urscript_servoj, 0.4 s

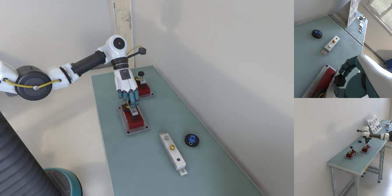R joints 43 10 55 -29 -110 102, 513 -427 117, 0 0 -100, -46 -89 0, 34, tips 17 21 125, 24 71 125, 6 71 125, -10 43 56, -22 41 51. Torso joints 444. Base. Camera 147 -814 548, 61 50 -62, 64 -77 0
servoj([0.7583, 0.1792, 0.9607, -0.5079, -1.9181, 1.7810])
rq_move(164)
set_thumb([0.017, 0.021, 0.125])
set_index([0.024, 0.071, 0.125])
set_middle([0.006, 0.071, 0.125])
set_ring([-0.010, 0.043, 0.056])
set_little([-0.022, 0.041, 0.051])
set_torso([0.444])
set_base([0.000, 0.000, 0.0000])

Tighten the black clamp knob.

servoj([0.4499, 0.2684, 1.4780, -0.3139, -1.6056, 0.9965])
rq_move(161)
set_thumb([0.016, 0.021, 0.125])
set_middle([0.006, 0.072, 0.125])
set_ring([-0.010, 0.041, 0.064])
set_little([-0.022, 0.040, 0.055])
set_base([0.000, 0.000, 0.0002])
